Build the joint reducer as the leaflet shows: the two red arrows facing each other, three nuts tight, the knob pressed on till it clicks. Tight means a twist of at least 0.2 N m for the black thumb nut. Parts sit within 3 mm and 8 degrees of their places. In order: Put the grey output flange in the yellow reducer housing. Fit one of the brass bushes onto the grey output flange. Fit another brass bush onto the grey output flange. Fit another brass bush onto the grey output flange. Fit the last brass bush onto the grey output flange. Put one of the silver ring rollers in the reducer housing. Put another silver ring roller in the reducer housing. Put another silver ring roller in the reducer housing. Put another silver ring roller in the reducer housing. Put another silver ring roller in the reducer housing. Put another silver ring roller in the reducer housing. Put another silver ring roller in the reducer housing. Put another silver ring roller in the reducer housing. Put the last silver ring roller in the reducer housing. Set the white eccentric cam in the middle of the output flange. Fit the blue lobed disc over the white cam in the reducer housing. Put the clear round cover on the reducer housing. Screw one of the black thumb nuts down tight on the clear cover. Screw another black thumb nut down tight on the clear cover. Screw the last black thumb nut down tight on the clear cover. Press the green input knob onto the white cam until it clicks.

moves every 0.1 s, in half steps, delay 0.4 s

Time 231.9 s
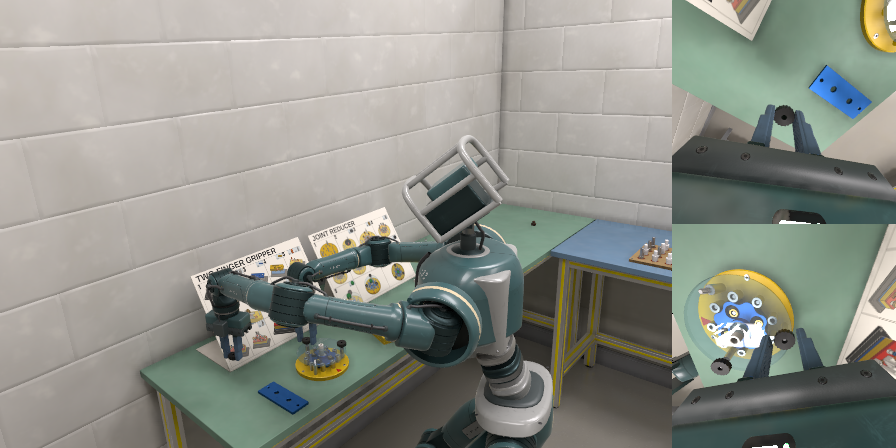C518 R465698591500600500407500537034e524649638 L419686553500600500592500460026e468620497

R500500500500384498500
R500500500500384498500
R500500500498384500500
R500500500498384500500
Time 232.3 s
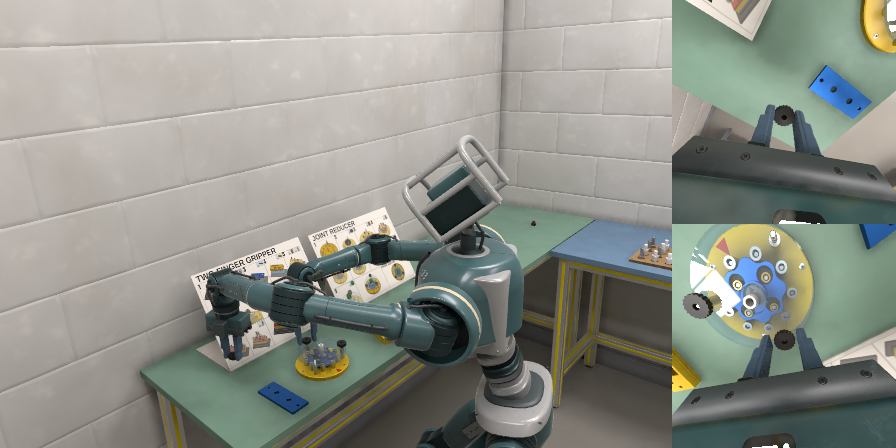C518 R465698591500600500413500451034e523647638 L419686553500600500592500460026e468620497

R500500502500384498500
R500500500500392498500
R500500500500434500500
hold
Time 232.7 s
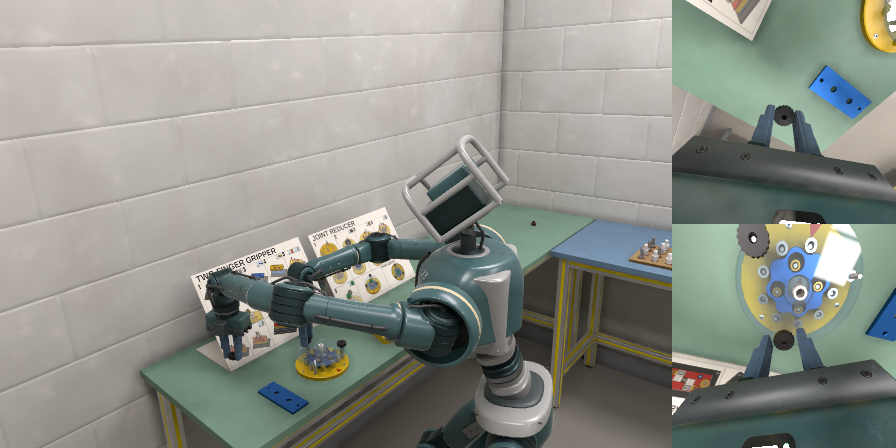C518 R465698591500600500484499401034e523646639 L419686553500600500592500460026e468620497

hold
R500498500500500500500
hold
R500500500500502500466
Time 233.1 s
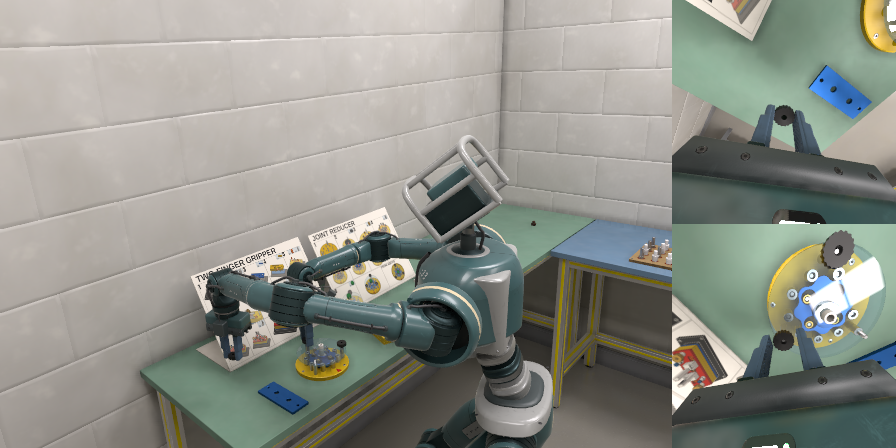C518 R465698591500600500545500411034e523645639 L419686553500600500592500460026e468620497

R500500500500510500500
R500500500500522500500
R500500500500550500500
R500500500500576500500
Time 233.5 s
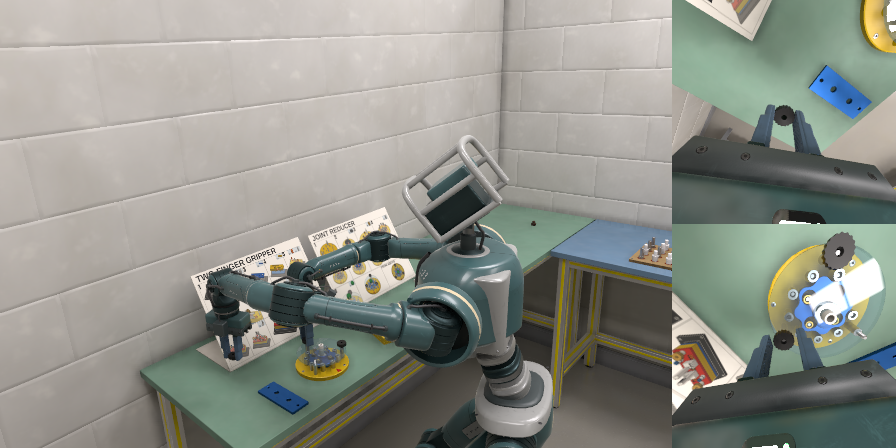C518 R465698591500600500545500411033e523645639 L419686553500600500592500460026e468620497

R500500500500594500500e500514498
R500500500500606500500
R500500500502610502500
R500500500502610502500
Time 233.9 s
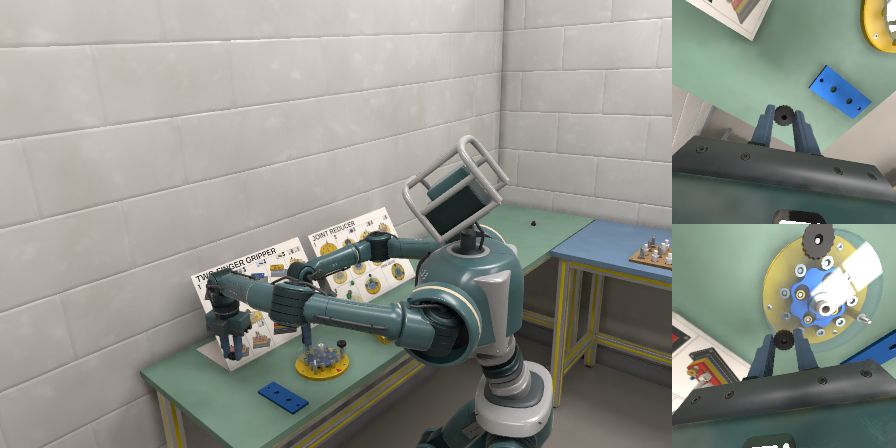C518 R465698591500600500518500402027e523645639 L419686553500600500592500460026e468620497

R500500500500612500500
R500500502500612500500
R500500502500610500500
R500500502500610500500
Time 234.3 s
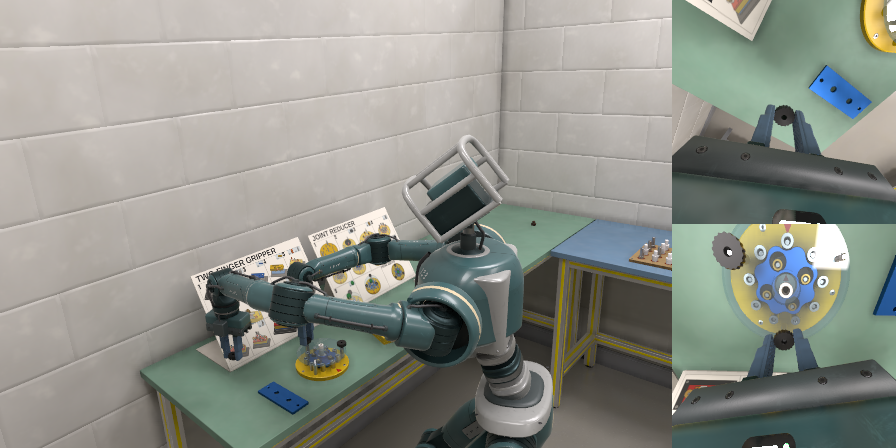C518 R465698591500600500442500419027e523647638 L419686553500600500592500460026e468620497

R502500502502612500500
R502500502502612502500
R502500502502612502500
R502500502500612500500
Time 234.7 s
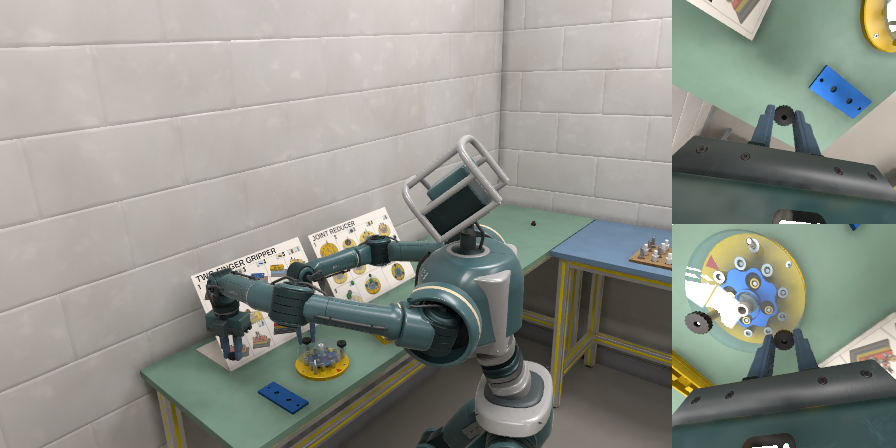C518 R464698591500600500400500490026e523648638 L419686553500600500592500460026e468620497

R502502502500610500500
R502502500502612500500
R500500500500612500500
R500502500500612500500
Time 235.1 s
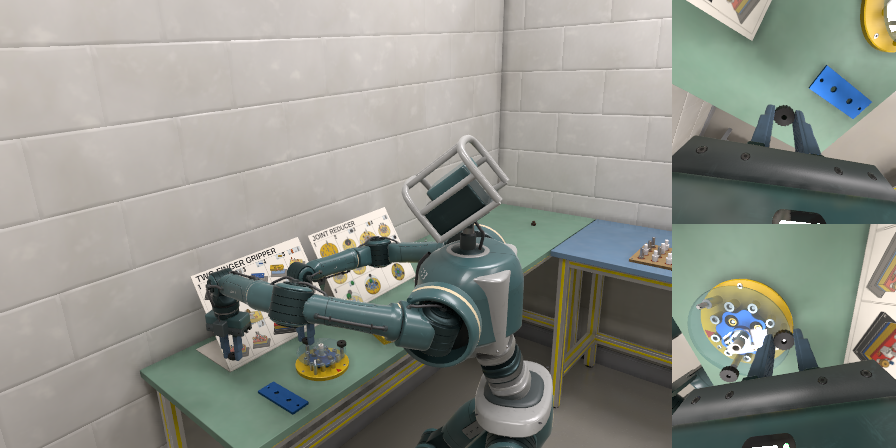C518 R464698591500600500427500569027e524649638 L419686553500600500592500460026e468620497

R500502500500614500500
R500500500502614502500
R500500500502614502500
R500500500500606500500
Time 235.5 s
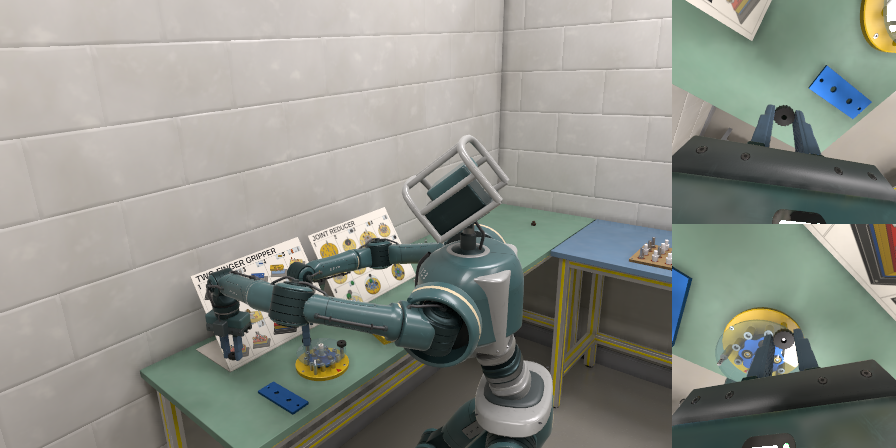C518 R465698591500600499502501600027e524651638 L419686553500600500592500460026e468620497

R500500500500564500500
R500500502500524500500
hold
hold
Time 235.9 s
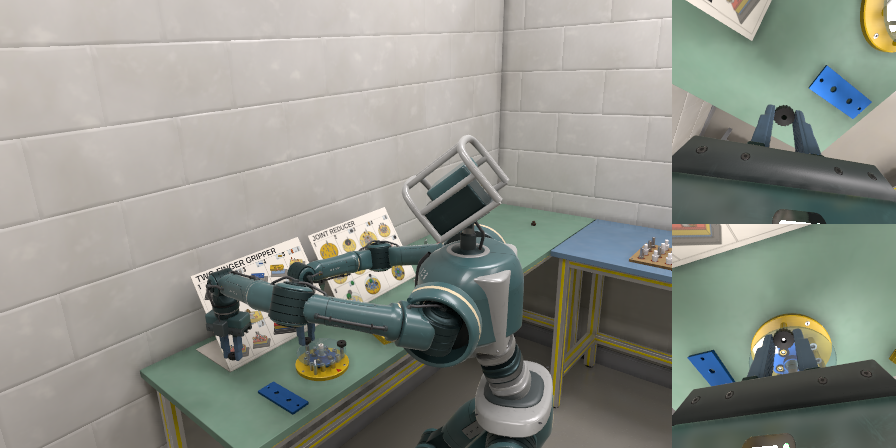C518 R465698591500600500577500564027e524653637 L419686553500600500592500460026e468620497

R500500502500520500500
R500500502500542500500
R502500500502562500500
R502500500502570500500
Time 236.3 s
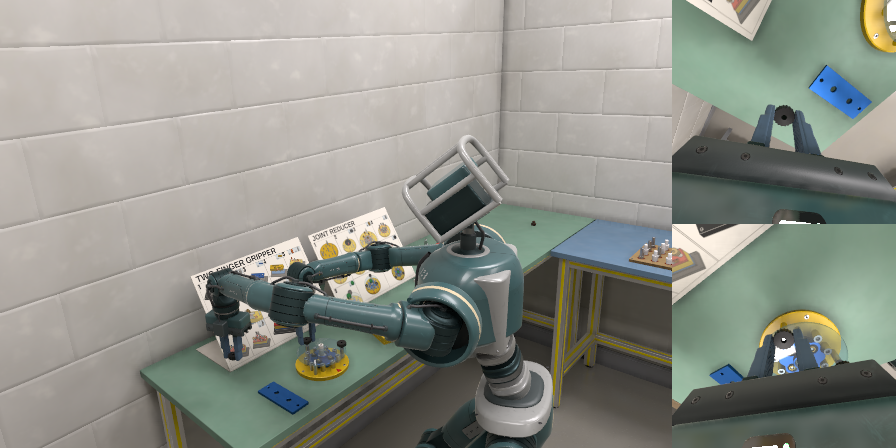C518 R465698591500600500587500548027e524653637 L419686553500600500592500460026e468620497

R502500500500546500500
hold
R502500502500504498500
hold
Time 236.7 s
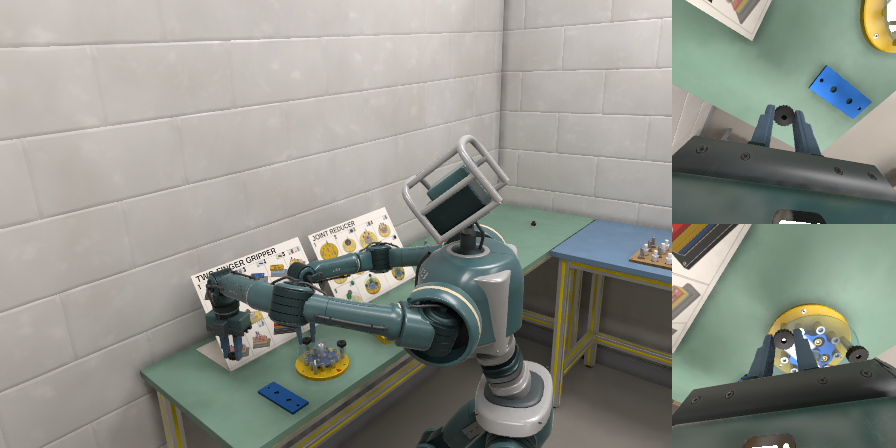C518 R465698591499600500599501515026e524654637 L419686553500600500592500460026e468620497

hold
R502502502500520498500
R502502502500542500500
R502502500500562500500
R502500500500570500500
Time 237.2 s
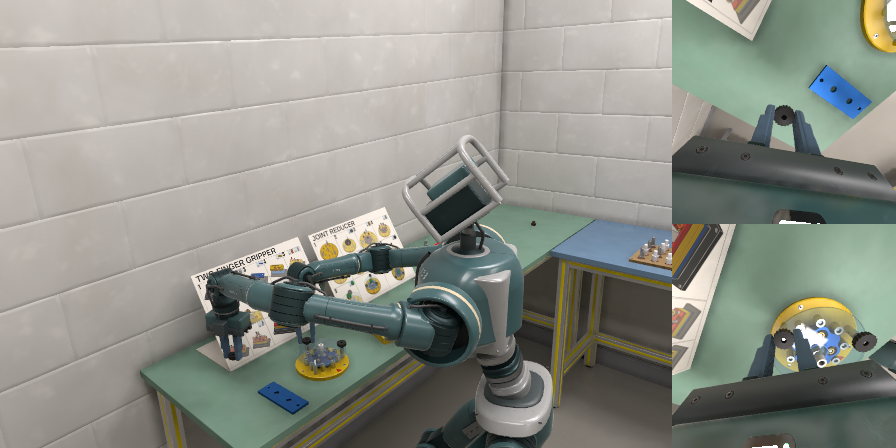C518 R464698591500600500600500502026e524655637 L419686553500600500592500460026e468620497

R502500498500546500500
R502500500500518498500
hold
hold
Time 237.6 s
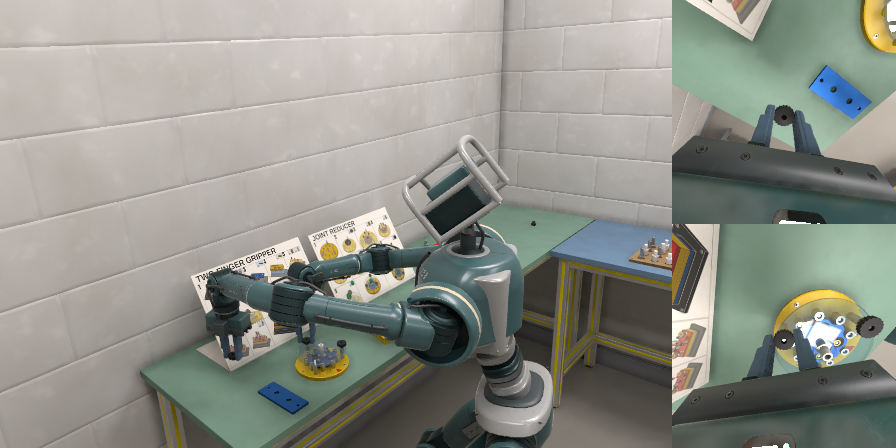C518 R464698591499600500596500474027e524656637 L419686553500600500592500460026e468620497

R502500500500490500510e500508498
R502500500500476500508
R500500498500450498500
R500500498500424498500
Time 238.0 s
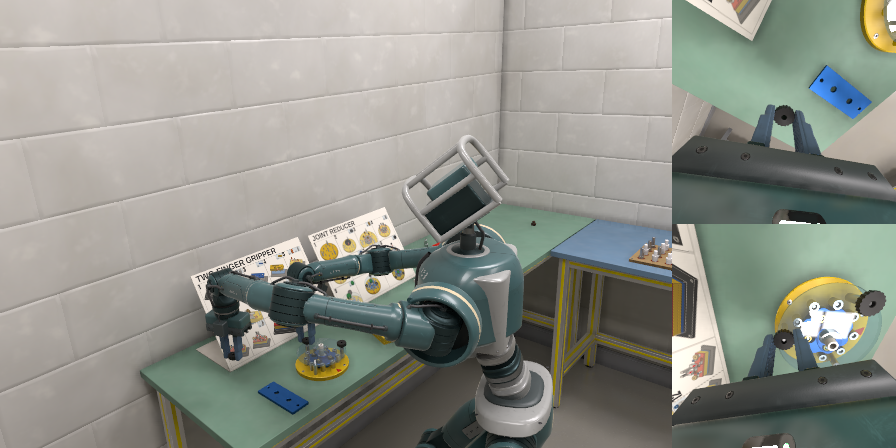C518 R464698591500600500589500454026e524656636 L419686553500600500592500460026e468620497

R500500500500408500500
R500500502500398500500
R500500500500392500500
R500500500500392500500
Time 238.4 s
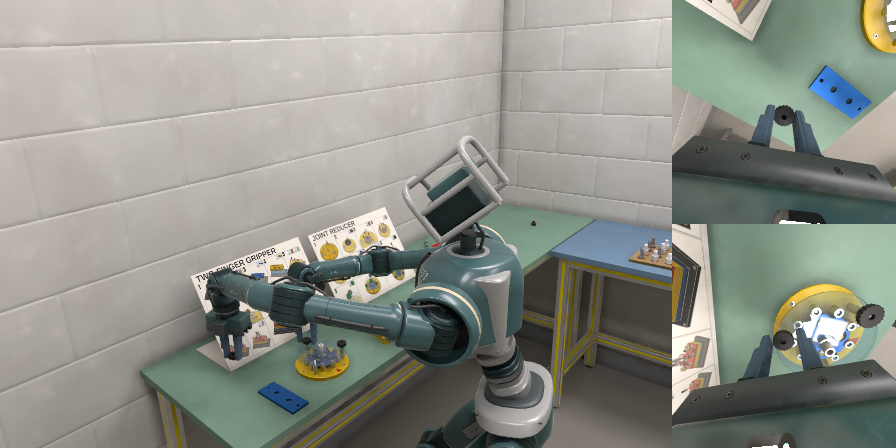C518 R465698591500600500596500473034e524657636 L419686553500600500592500460026e468620497

R500498500500392498500
R500500500500400498500
R500500498498440500500
R500500500498480500500
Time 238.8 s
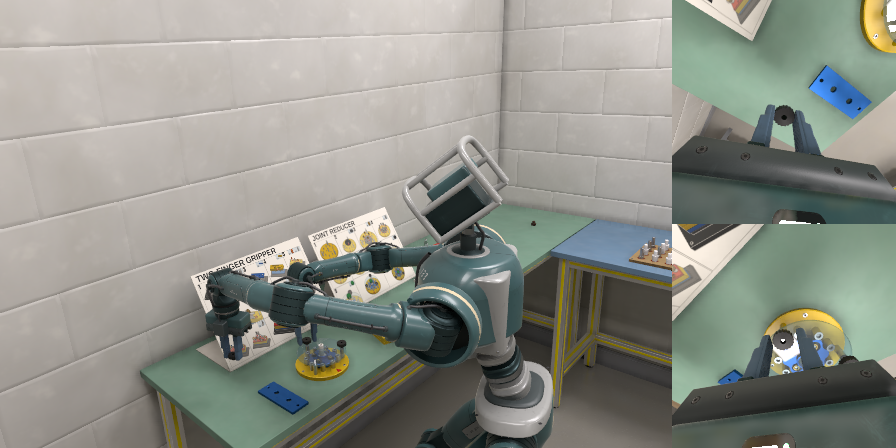C518 R465699591500600500588500548034e524654637 L419686553500600500592500460026e468620497

R500500500500496500500
hold
R500500500500502500466
R500500500500510500500
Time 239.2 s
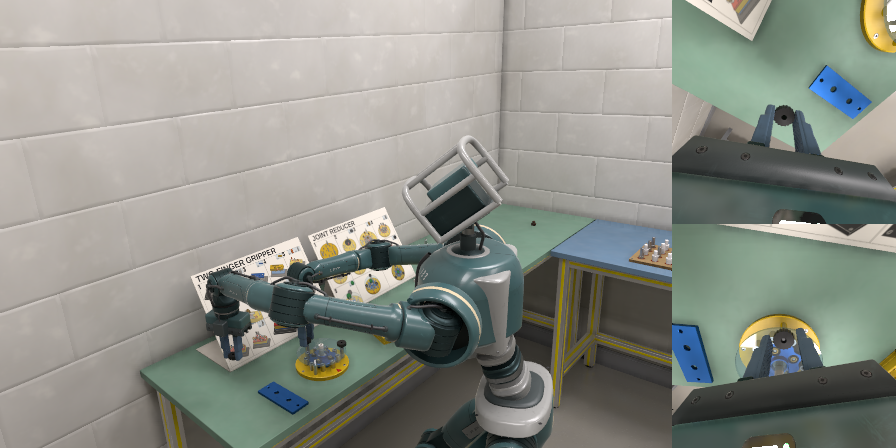C518 R465698591500600500539500592034e524652638 L419686553500600500592500460026e468620497

R500500500500526500500
R500500500500558500500
R500500500500582500500
R500500502500558500500
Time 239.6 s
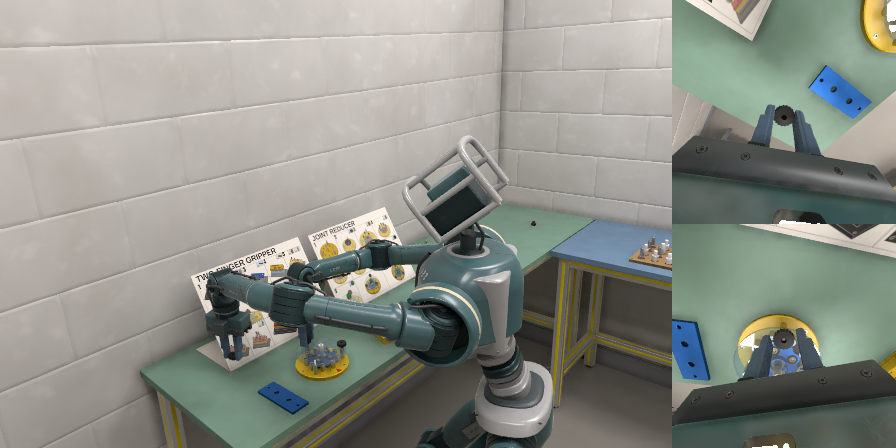C518 R465698591500600500538500593032e524652638 L419686553500600500592500460026e468620497

R500500502500522500500
hold
hold
R500500502502502500510
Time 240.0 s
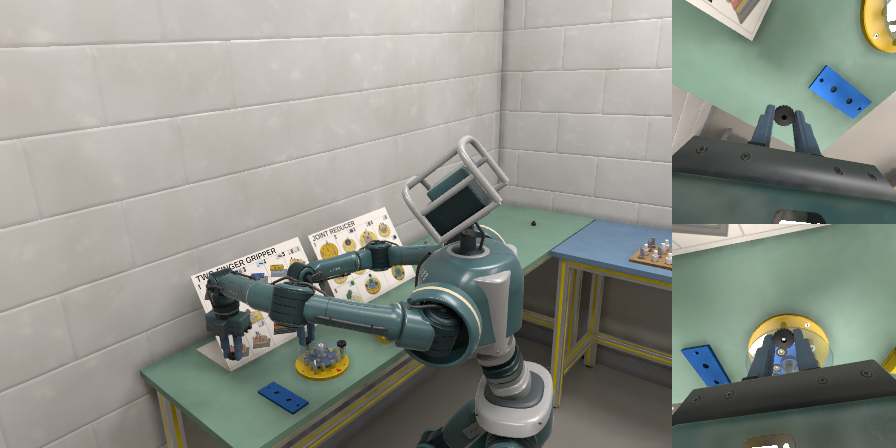C518 R465698591500600500570500571027e524653637 L419686553500600500592500460026e468620497

R500500502502502500508
hold
hold
hold
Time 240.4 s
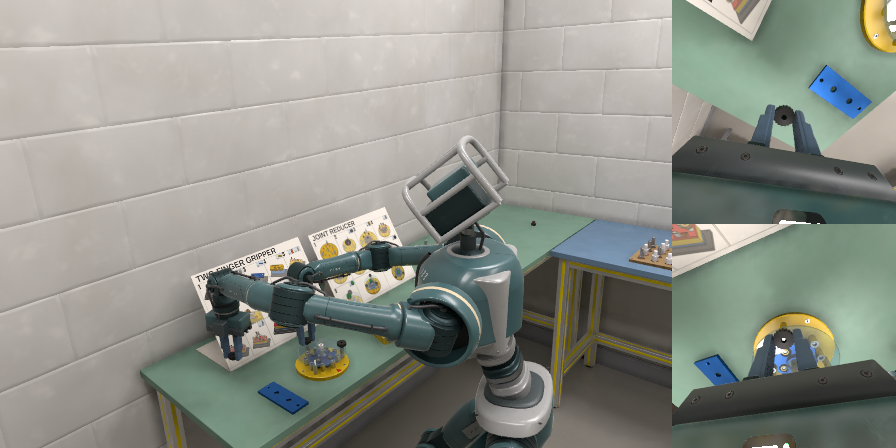C518 R465698591500600499576500565026e524653637 L419686553500600500592500460026e468620497

hold
R502472502 L512500498
R506446506 L526500497
R527446523 L538498495500502500500
R548462542e534476559 L550500492
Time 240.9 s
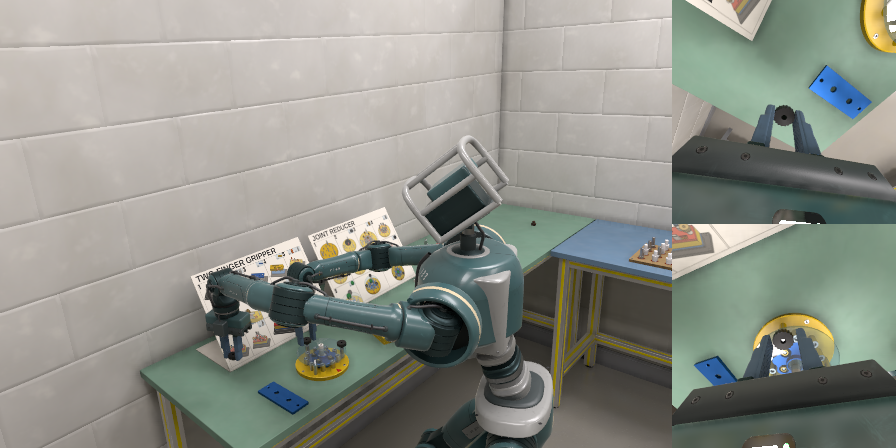C518 R465698591500600500577500564034e524653637 L419686553500600500592500460026e468620497

R560478558e549484572 L560500492500502500500
R571490565e561484578 L566500491500502500500
R581496573e575478583 L568500489500504500500
R589498581 L566500491
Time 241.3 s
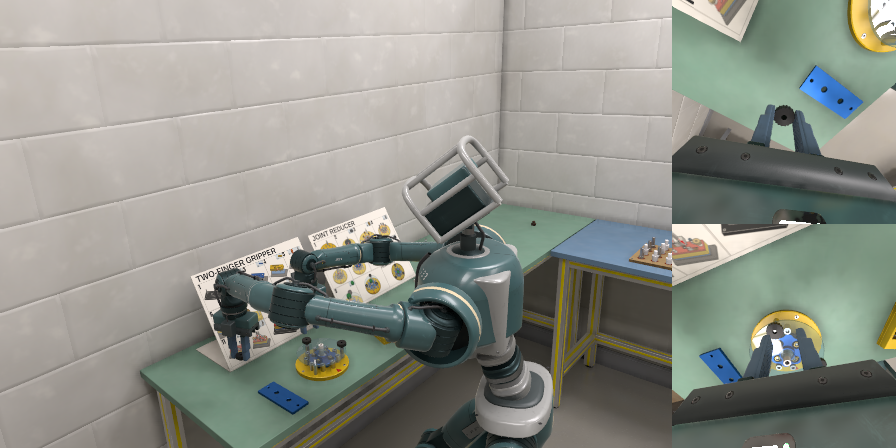C518 R469689595500600500577500564034e525649641 L426686552500600500591500460026e469619493

R595502584498500498500 L560500492500502498500e509488476
R595502586 L550498494500502498500e507486482
R595500586 L542500494e507490484
R595500586 L534502495500502500500
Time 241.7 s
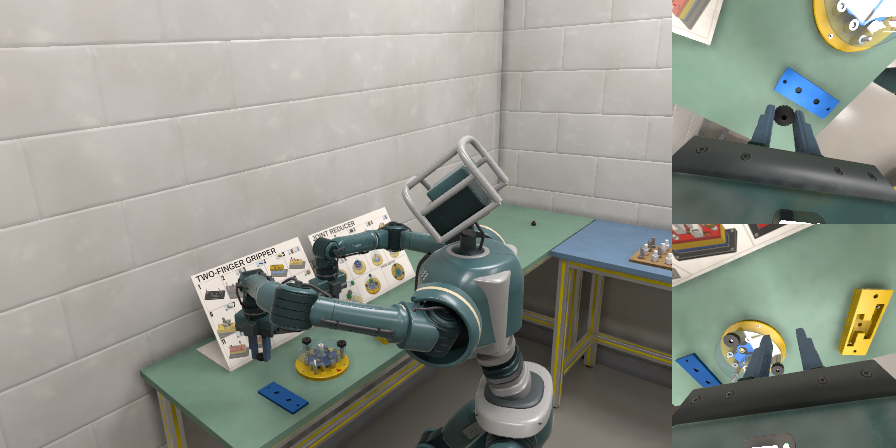C518 R485687610499600501577500564034e538644658 L440686550499600500591501458026e471615484

R595502586 L524500495
R595502586 L516498497
R595500586
R593500586 L502500500
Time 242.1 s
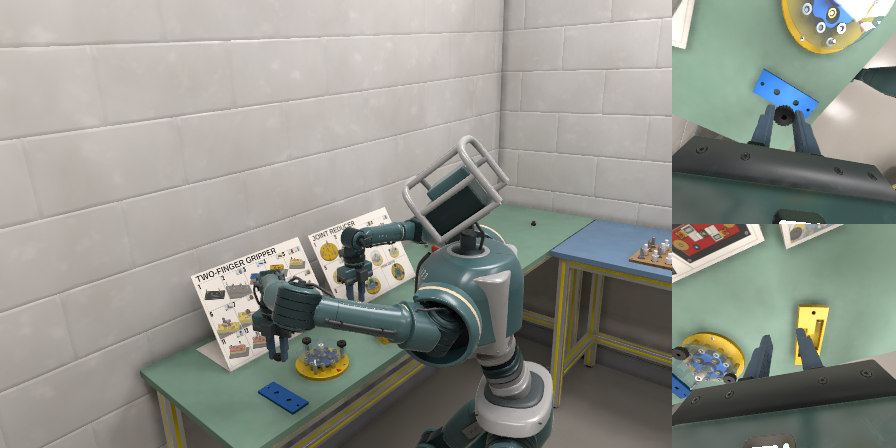C518 R506687629499600500577501564034e562644673 L451686549500600500590500457026e473613479

R593500584500500498500
R593500584
R593500586
R593500586
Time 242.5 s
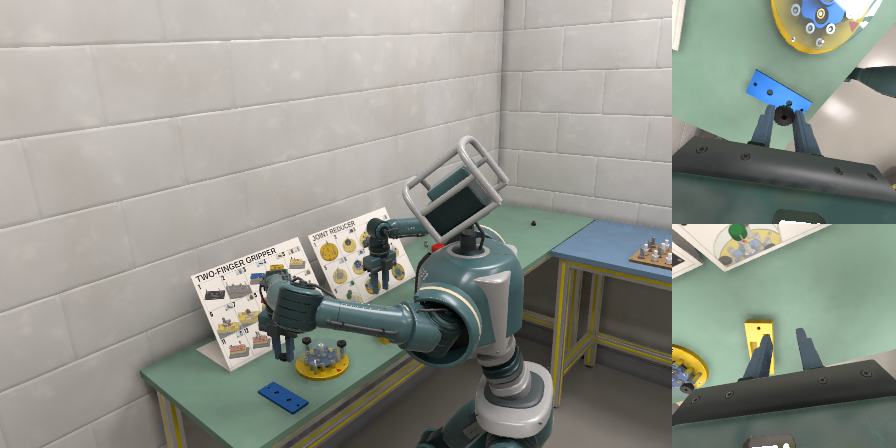C518 R526687649499600500577501564034e591643679 L454686549500600500590500456026e474612477

R595500584
R593500584
R595500584
R595500582e554490458
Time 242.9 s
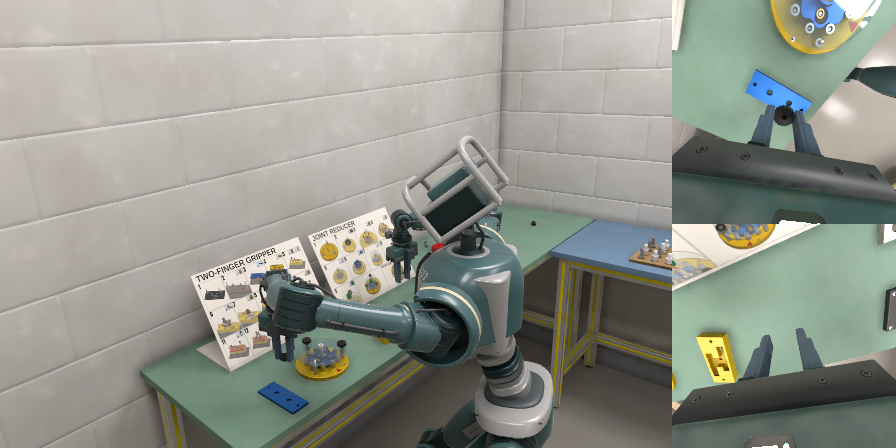C518 R547687668499600500577501564034e619639674 L454686549500600500590500456026e474612477

R597500580e545496462
R599500578
R603500574500500498500
R603498572
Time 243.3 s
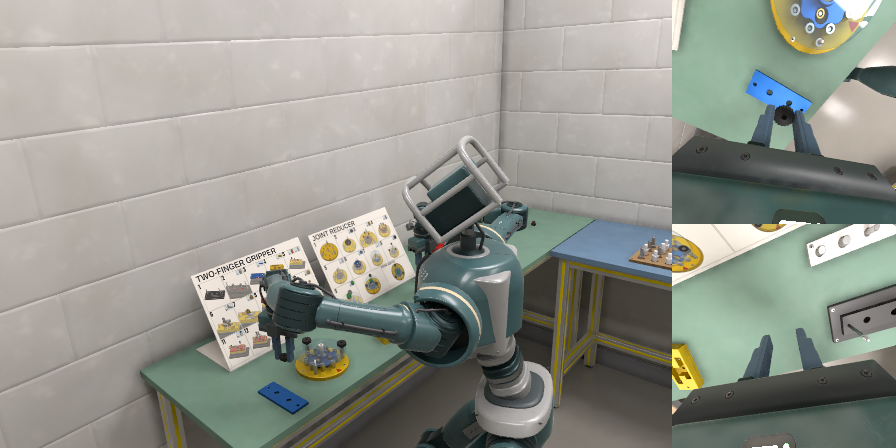C518 R568687688500600500577501564034e638634663 L454686548500600500590500456026e474612477

R605500570e517500481
R607500568e512504488
R609500564e506502494
R608500562e498498502
